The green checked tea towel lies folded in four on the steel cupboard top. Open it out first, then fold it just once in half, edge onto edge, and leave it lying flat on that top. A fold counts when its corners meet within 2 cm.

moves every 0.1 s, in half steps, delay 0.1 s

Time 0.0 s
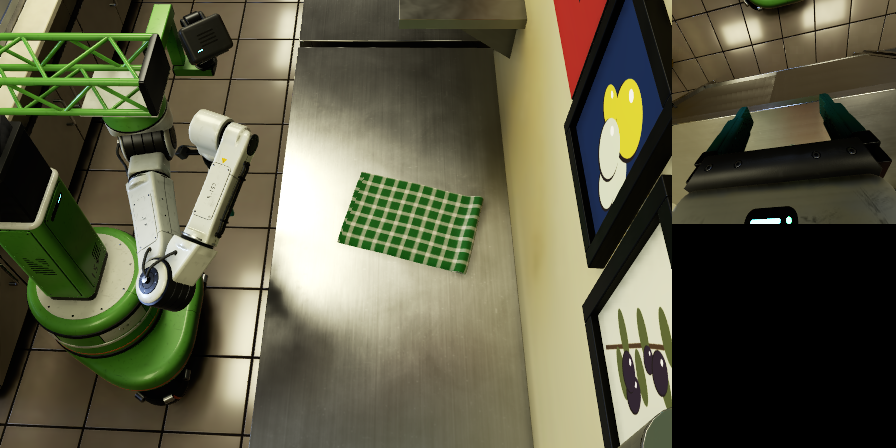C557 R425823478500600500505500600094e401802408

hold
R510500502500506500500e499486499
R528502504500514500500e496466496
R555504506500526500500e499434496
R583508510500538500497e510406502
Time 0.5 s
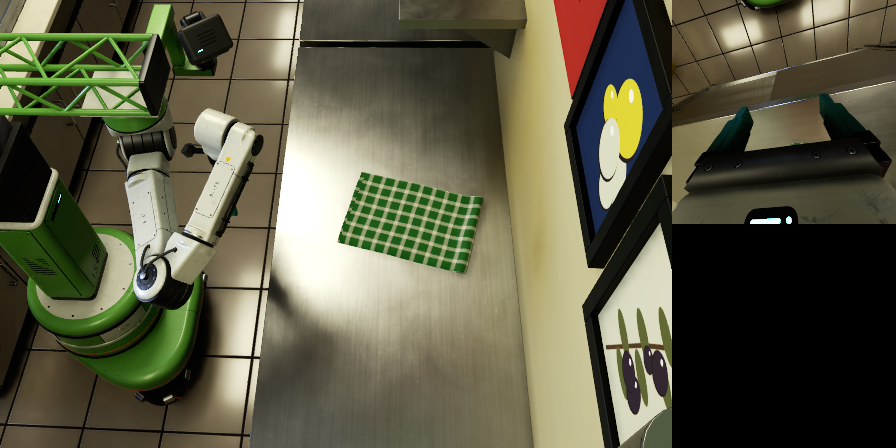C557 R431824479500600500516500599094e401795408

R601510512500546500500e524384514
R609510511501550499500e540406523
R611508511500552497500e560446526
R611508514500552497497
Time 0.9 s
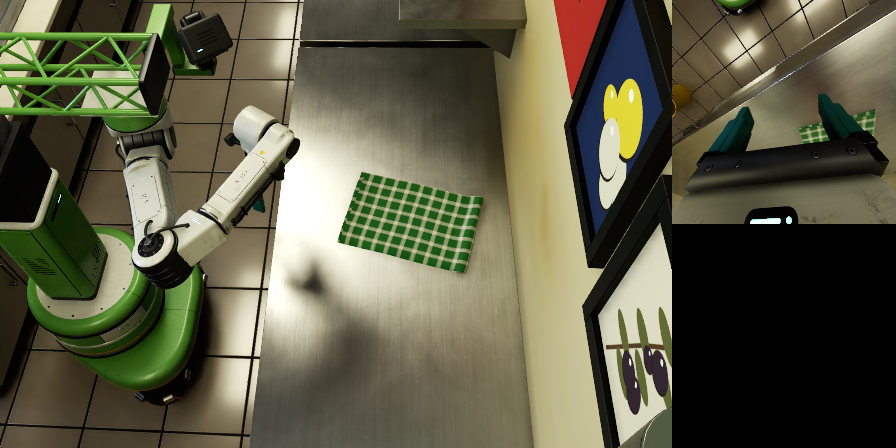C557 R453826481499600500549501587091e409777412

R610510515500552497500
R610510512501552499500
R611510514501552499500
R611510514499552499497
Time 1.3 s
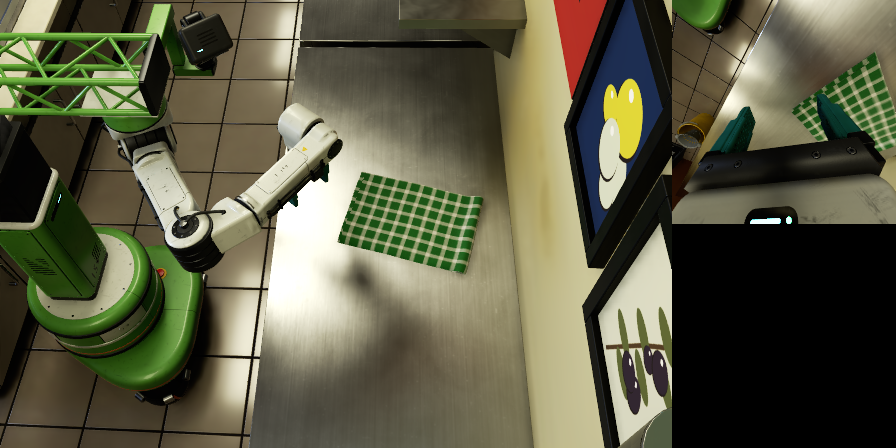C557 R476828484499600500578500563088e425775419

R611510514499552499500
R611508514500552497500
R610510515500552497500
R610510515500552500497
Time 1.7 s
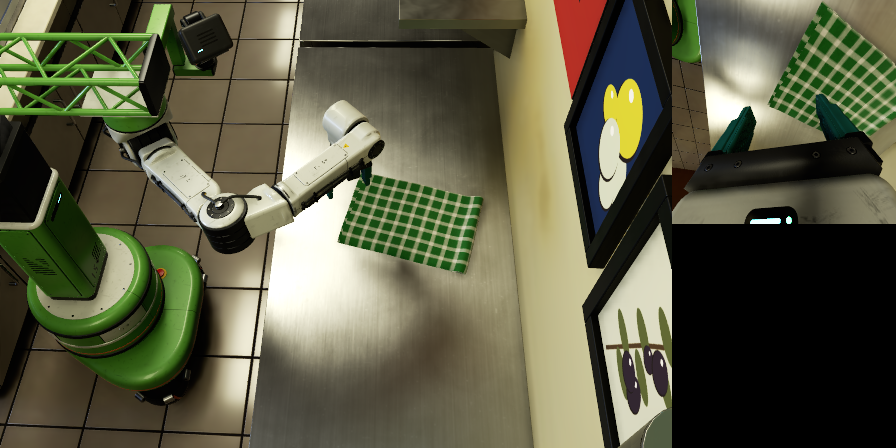C557 R499830487500600500595500530085e440775430

R611510514500552500500
R611510514500552497500
R608510514500552497500
R606510514500550497500
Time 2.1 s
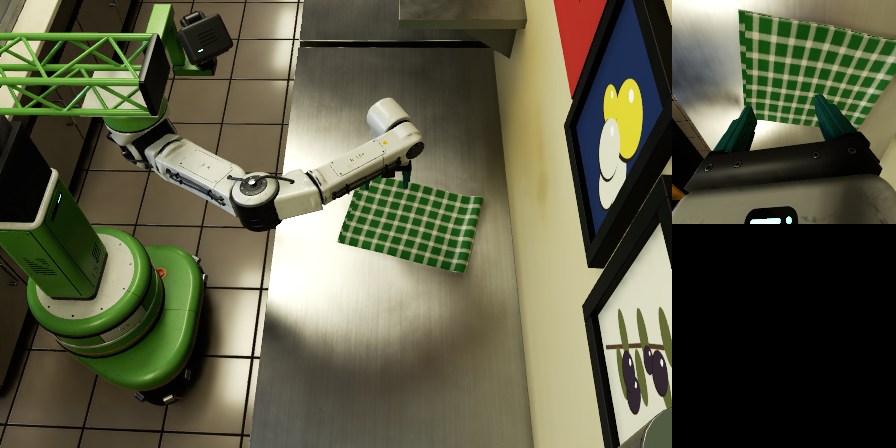C557 R522832490499600500600501492082e454777444

R589510513499542499500
R565506511499532499497
R537502507500518500497
R514500503501506499497
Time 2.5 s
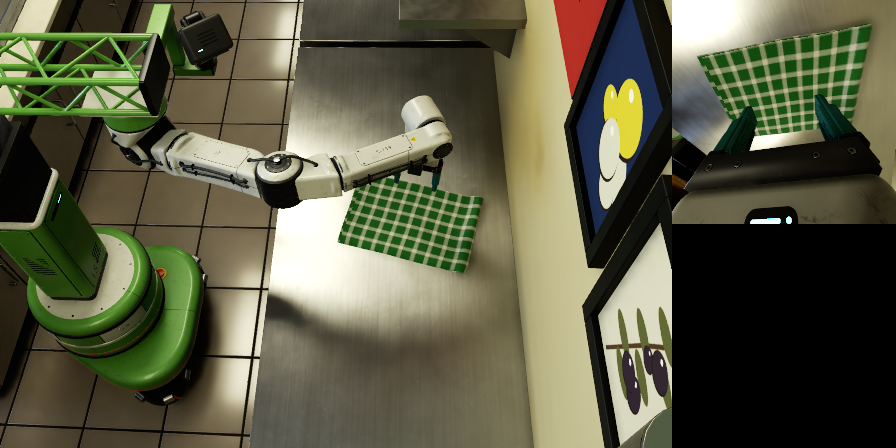C557 R537834492499600500595501469079e462779457

hold
hold
hold
hold
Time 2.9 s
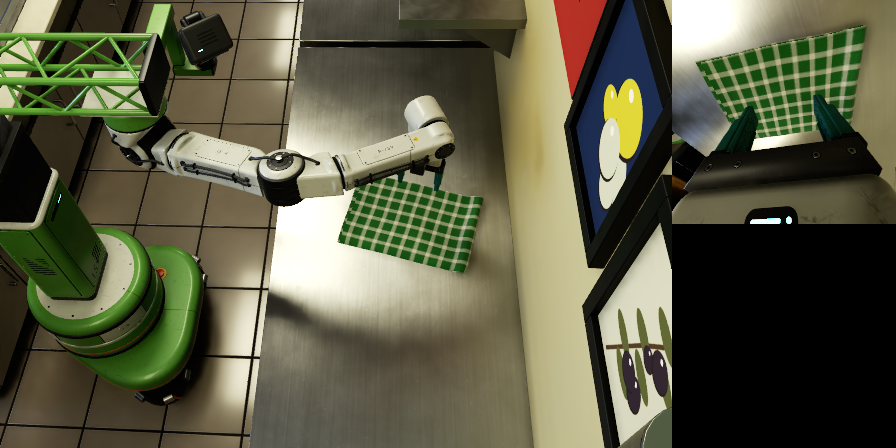C557 R537834492500600500595500469079e462779457

R500500500
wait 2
R499502499
R495516494
R492536486
R488564476
R484586468
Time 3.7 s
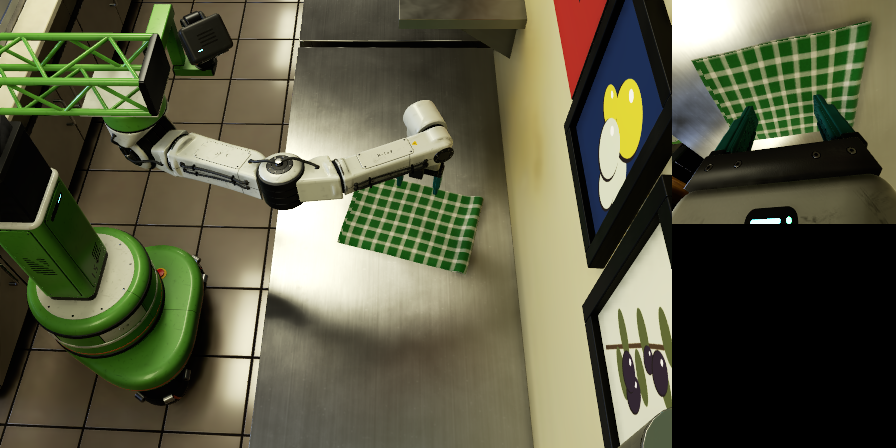C557 R536839490500600500595500469079e461783454

R483592467
R485582473
R491564484
R496546493
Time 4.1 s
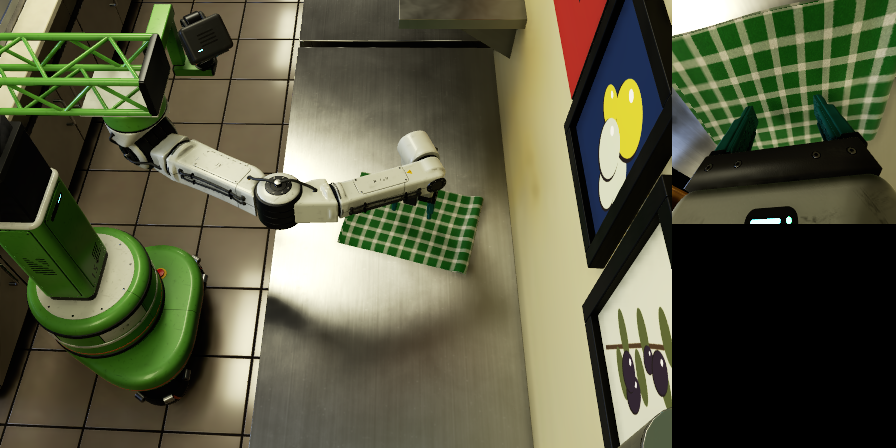C557 R533857484500600500595500469079e458792448

R499528499
R499518499
hold
hold
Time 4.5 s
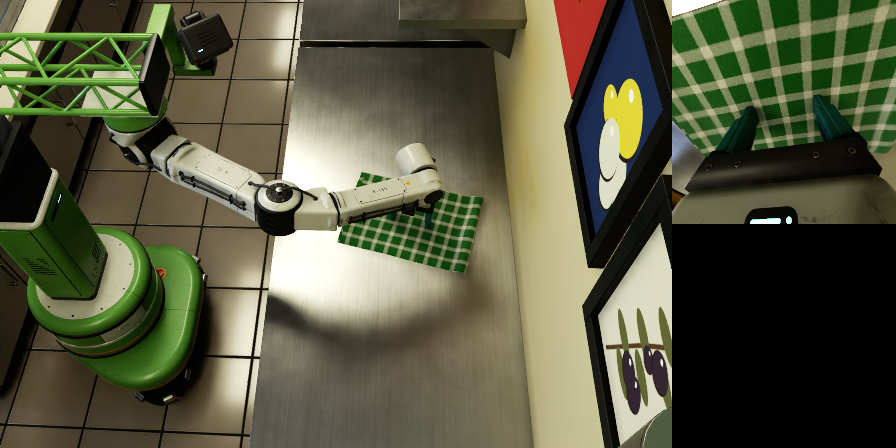C557 R533862483500600500595500469079e458794448

R490504493499492501500
R478504482499478501500
R457502463500458500500
R441502448500440500500
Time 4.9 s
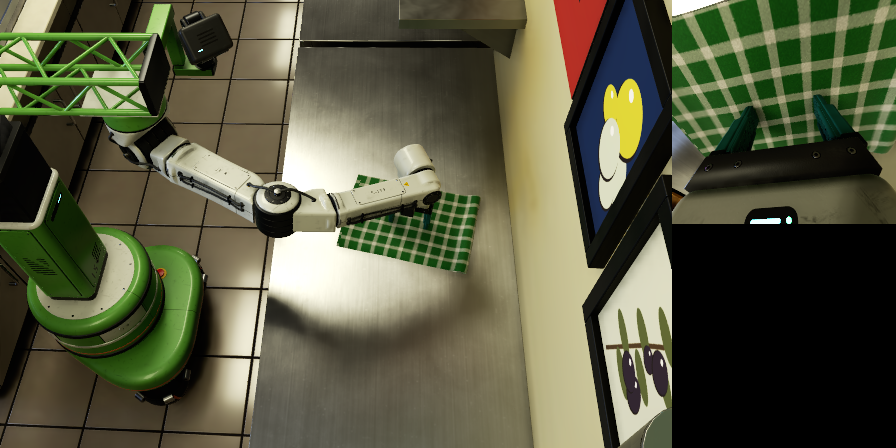C557 R530862481500600500598500479079e455793443

R431502438500428500500
R427502437499424501500
R426502435499424501500
R426502435500422500500
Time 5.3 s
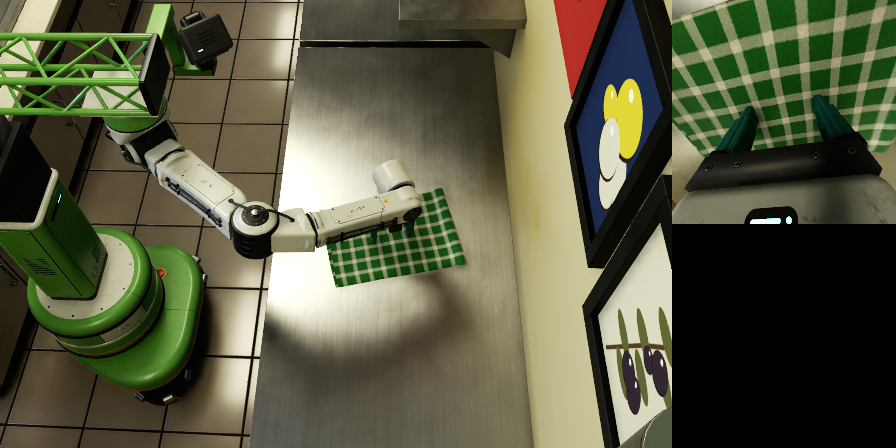C557 R516862468500600500595500530079e442792429

R426502435501422501500
R426502435500422503500
R426504438499424501500
R426502438499424501500
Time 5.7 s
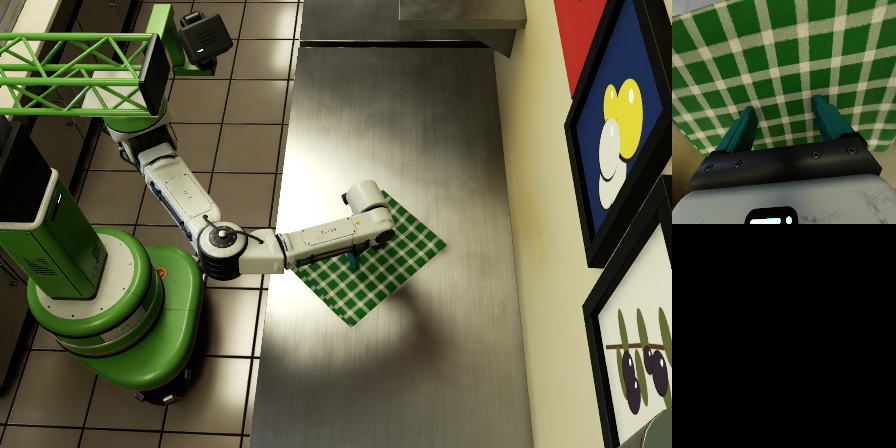C557 R501862455500600500565500576079e426791418

R427502437499424501500
R430504440501428501500
R444502451501442501500
R460502466499460501500
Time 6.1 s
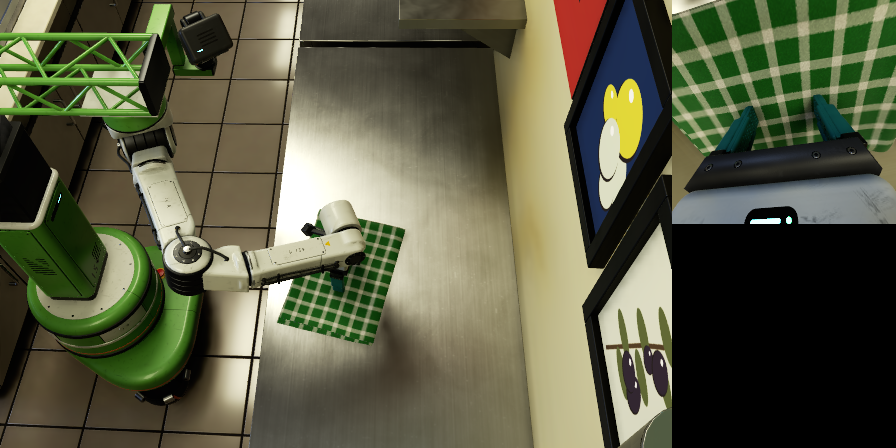C557 R487862442501600500519499598079e410790411

R479504484499478501500
R492502494
hold
hold
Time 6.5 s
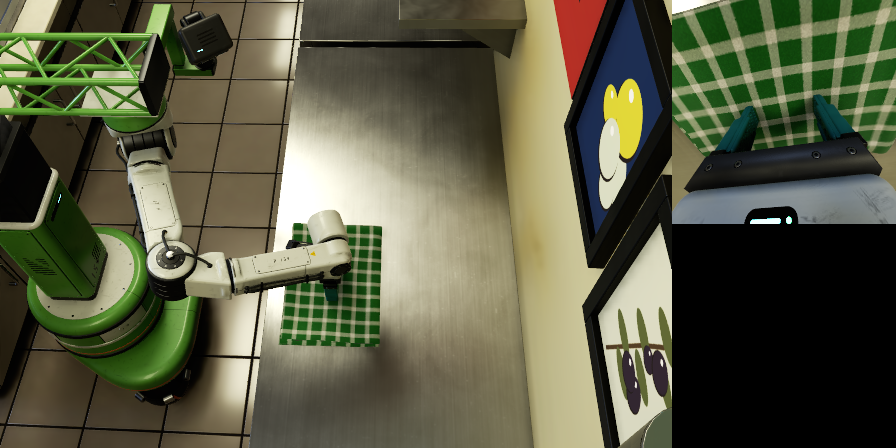C557 R483862439500600500505500600079e407790410

R496490496500502500500
R492478491500506500493
R480466475500518500500
R466462458500530500481
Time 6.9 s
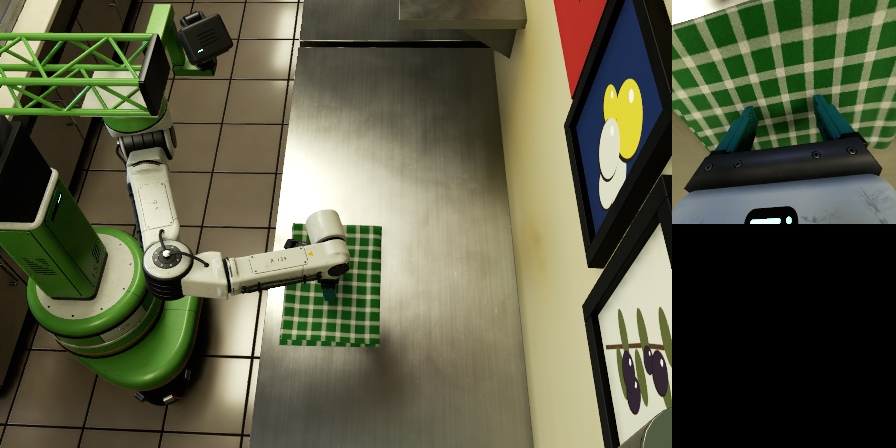C557 R481859437500600500511500599079e404788409

R453464440500542500500
R443472430500548500470
R439476426500552500500
R439476426501554501474
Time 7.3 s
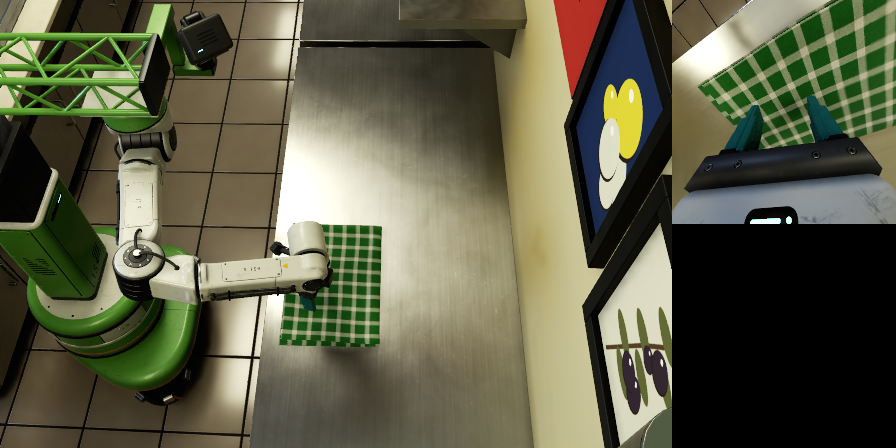C557 R470852423501600500543500590054e390783407

R440478427501552501500
R443480433500548500489
R458484449499538501500
R471488466499524501500
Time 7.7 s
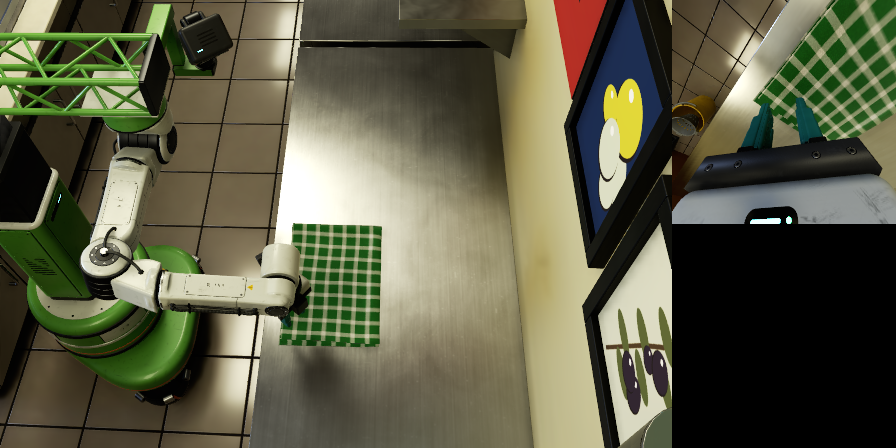C557 R459848409500600500571500570034e377780406

R486494483500512500500
R495498494
hold
hold
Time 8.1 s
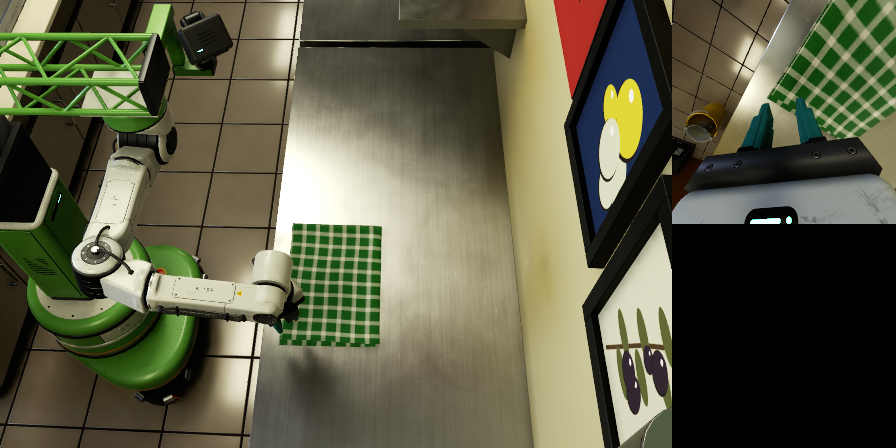C557 R457847407500600500575500566034e375780407

hold
R501522501
R501546504
R501560504
R500558503
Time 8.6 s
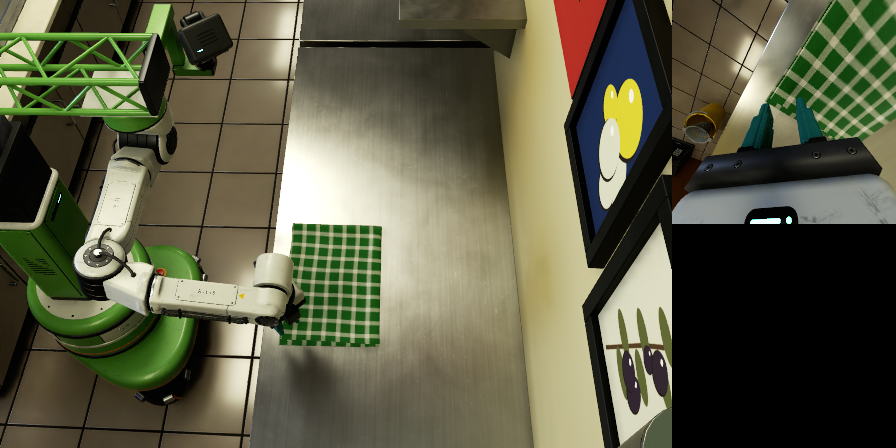C557 R458854407500600500575500566034e376784406

R499546501
R500530500500500500494
R501514501
R503504503500500500490
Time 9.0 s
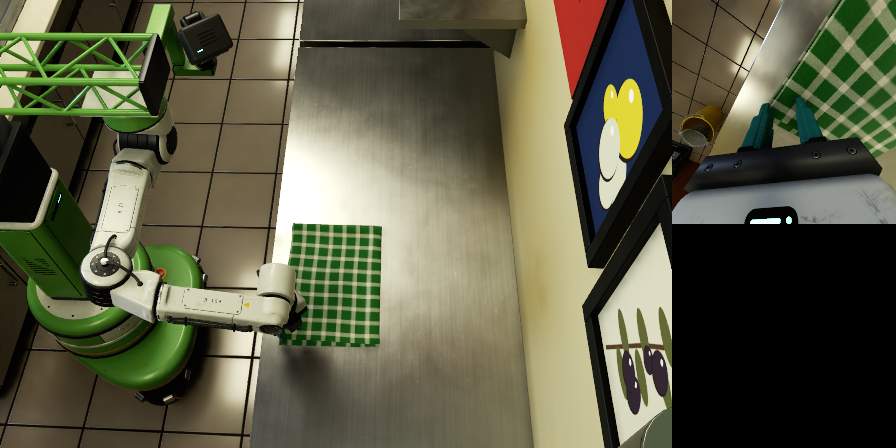C557 R458862408500600500575500566034e377788406

R503502503
R503502503500500500490
R503502503500500500490
R503502503500500500490
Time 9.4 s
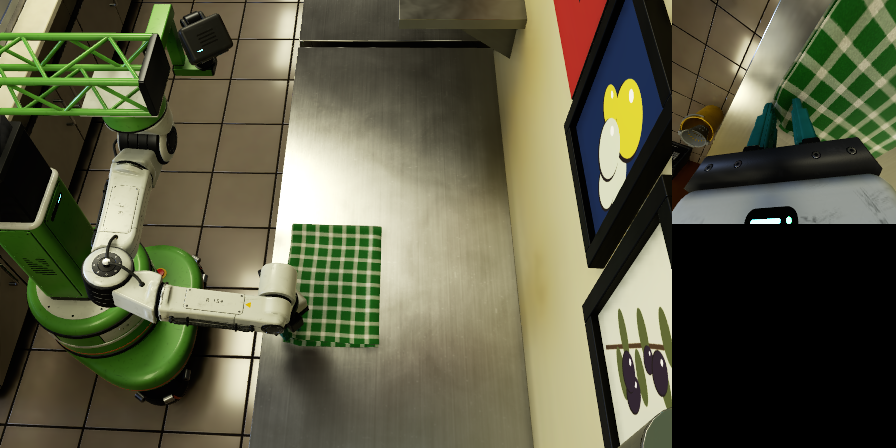C557 R458862408500600500575500566020e377788406

R503502503
R503502503500500500493
R504502504
R503502503500500500495
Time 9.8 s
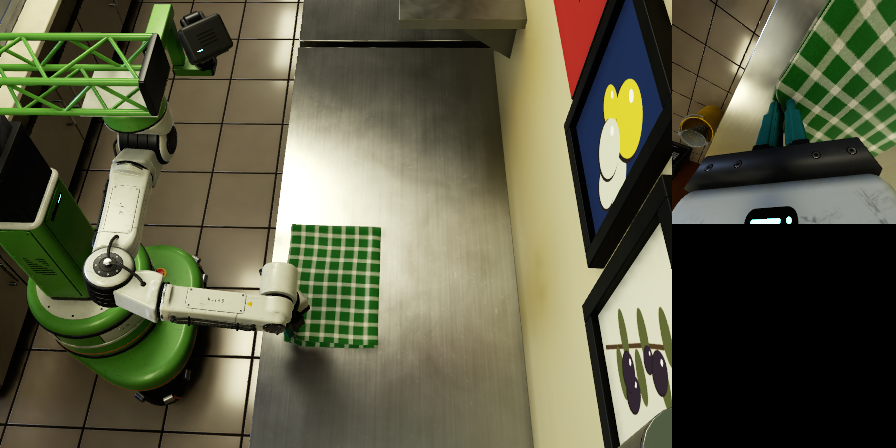C557 R459862409500600500575500566006e378788406

R503502503
R503502503
hold
hold
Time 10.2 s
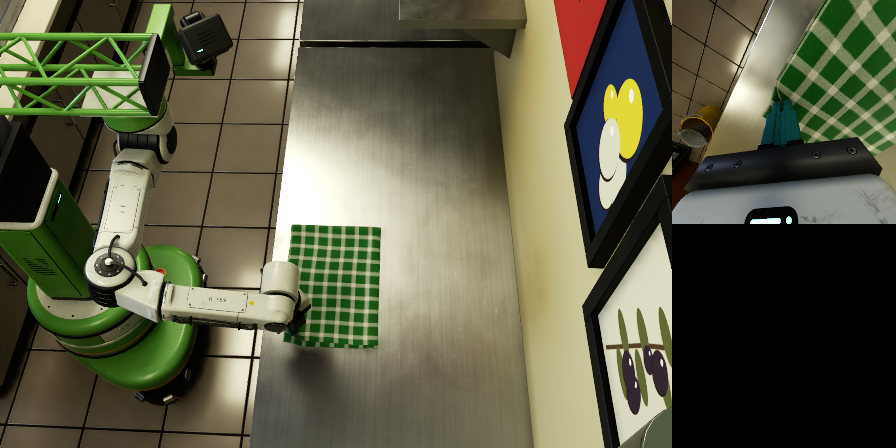C557 R460862409500600500575500566002e379788406

R500502503
hold
hold
R503484506500494500500
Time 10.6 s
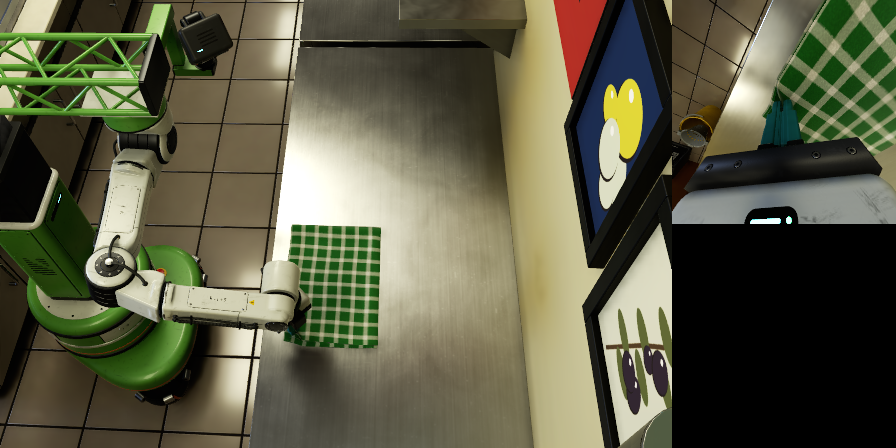C557 R460862409500600500575500566002e379788406

R508460512500488500500
R515428519500480500500
R519406526499474501500
R524396535499472501500
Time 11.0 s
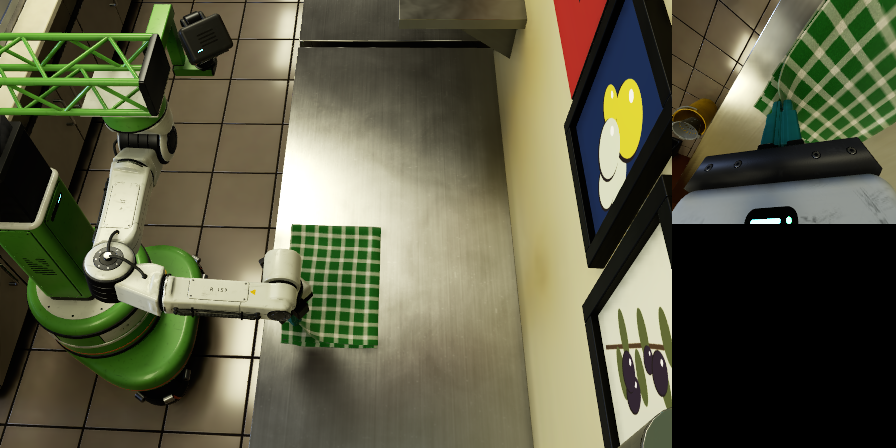C557 R462849413500600500566500575002e381780406

R530400543501472501500
R535408555501474501500
R540416566500478500500
R544422574500480500500
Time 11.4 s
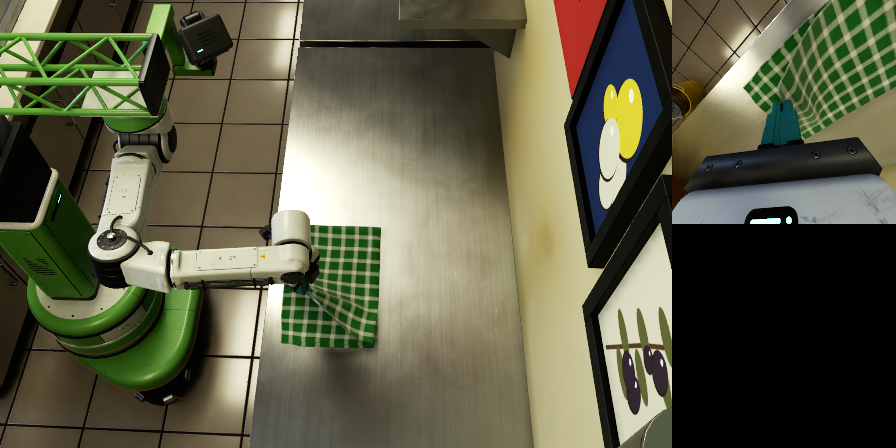C557 R470829424500600500551500586002e389770409

R544424577500480500500
R541430579500480500500
R539438586500482500500
R535452596500484500500
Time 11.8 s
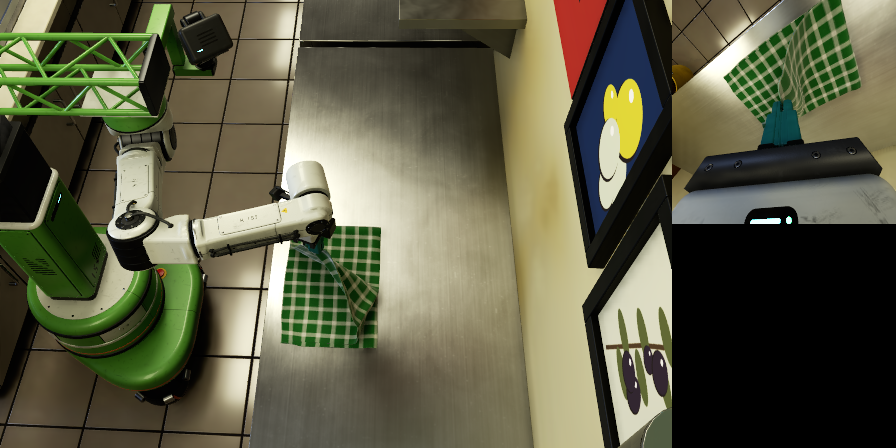C557 R478814441500600500538501592002e401762413

R533462603501484499500
R529470607501484499500
R529470607500484500500
R527472608500484500500
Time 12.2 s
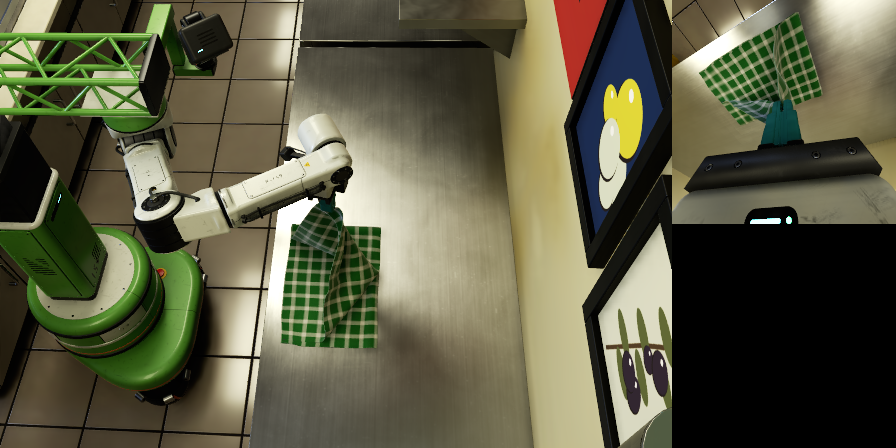C557 R485807464500600500527500596002e415757420

R526476610501486501500e581504540
R516488611501484501500e577512538
R506502612500484500500e569506542
R496512613501484499500
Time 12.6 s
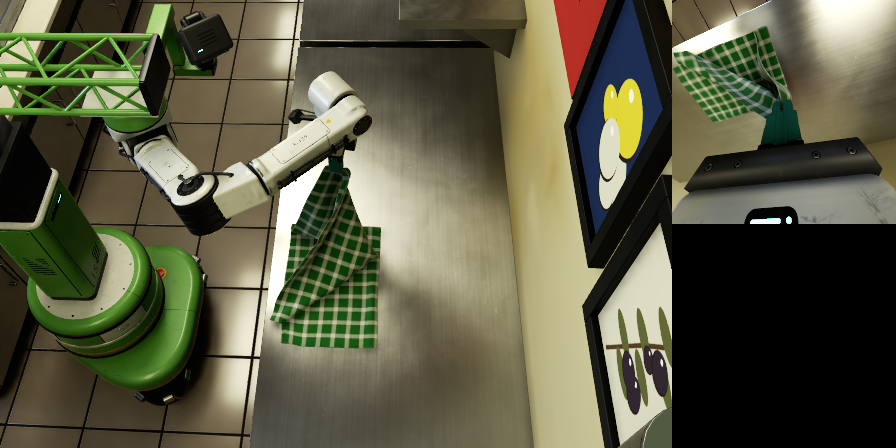C557 R488804487500600499516501599002e431757429

R493520613501482499500
R489524611500482500500
R486528611500482500500
R482536607501482499500
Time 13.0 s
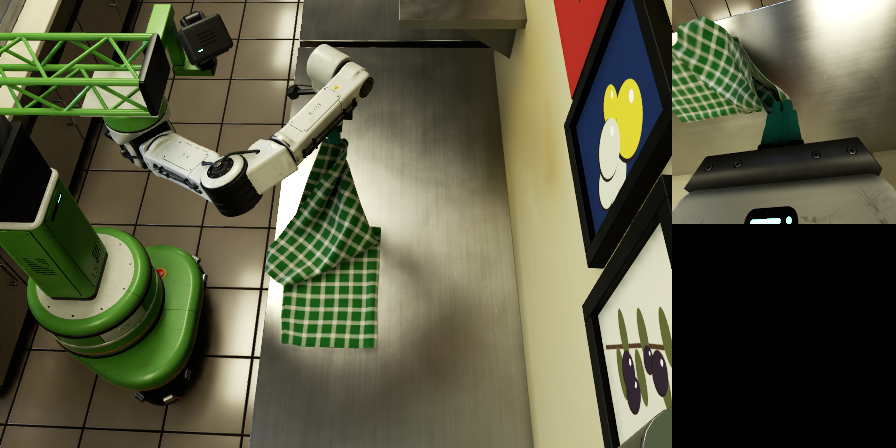C557 R486809511500600499504501600002e444758441

R477546601501482499500
R471554595501480501500
R468560592501480501500e549520558
R469568587500480500500
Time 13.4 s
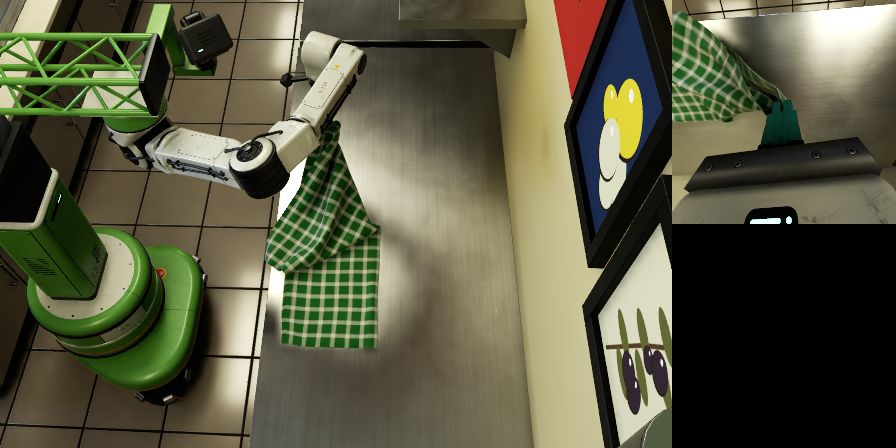C557 R480821532500600500490500600002e455762453

R467572582501478499500
R468580574501476499500
R469586564500474500500
R473586553500474500500
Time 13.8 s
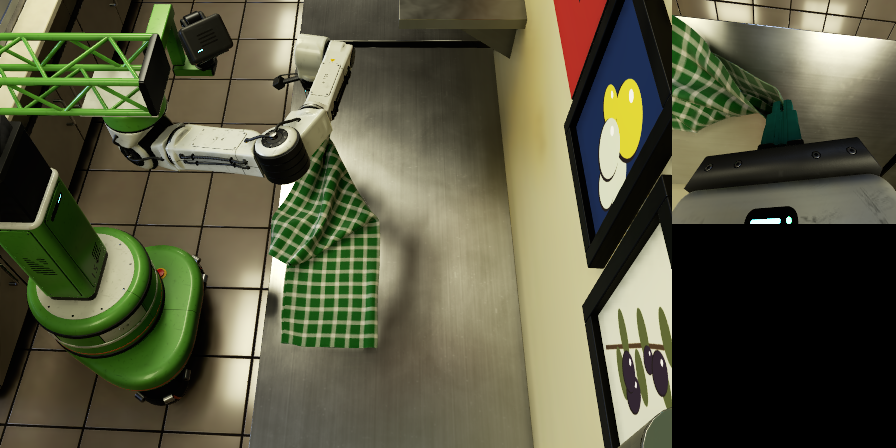C557 R473838547500600499473501596002e464770466

R477582543500476500500
R483568529503478500500
R489556518503478500500
R494548511500480500500
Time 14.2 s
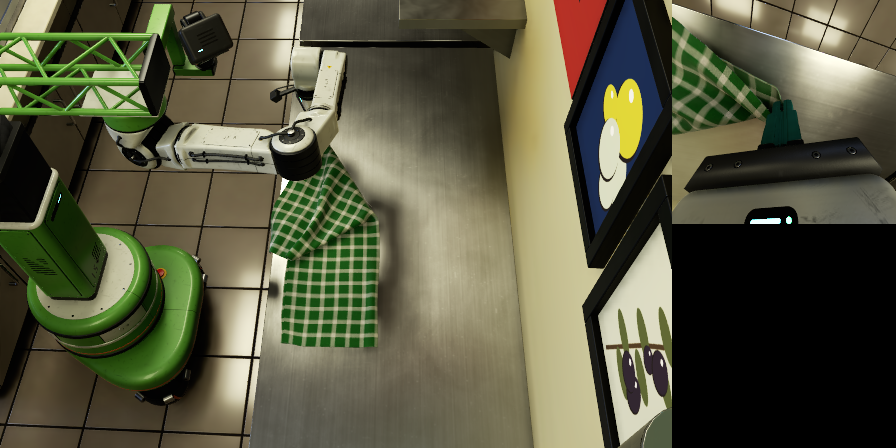C557 R469853554500600500457500591002e468779473

R495544510500482500500
R496536507500486500500
R497524506500490500500
hold
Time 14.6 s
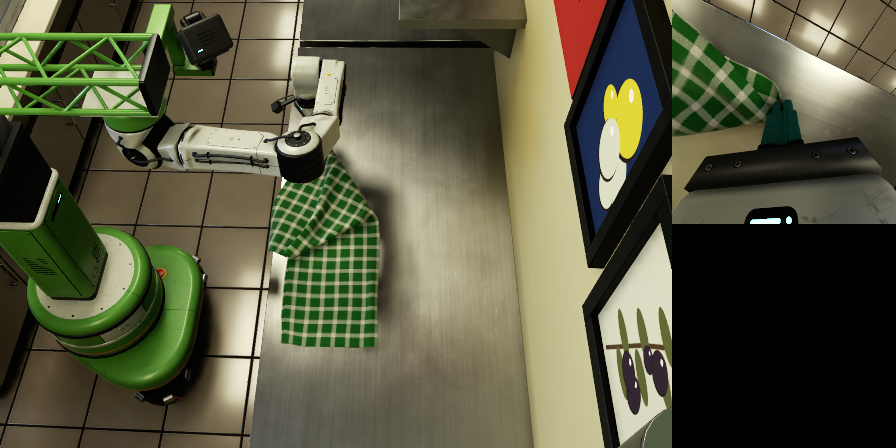C557 R468861556500600500448500586002e470784475

R500502500
hold
hold
R499500499500500500522
hold
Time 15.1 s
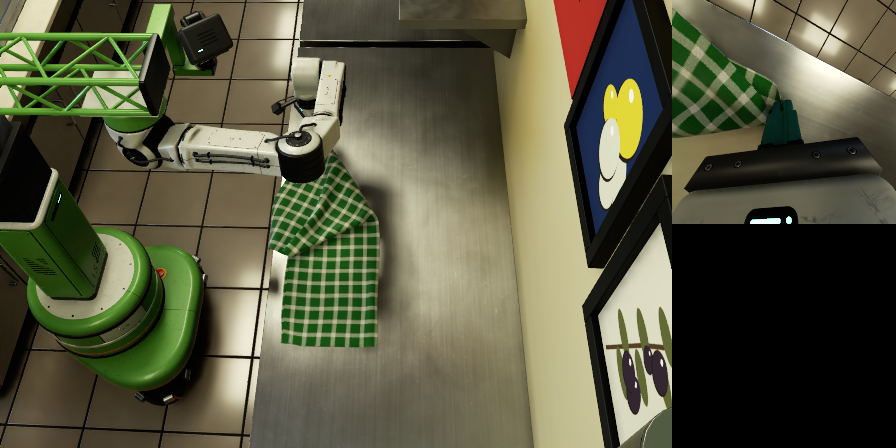C557 R468861556500600500448500585002e470784475

hold
hold
hold
hold
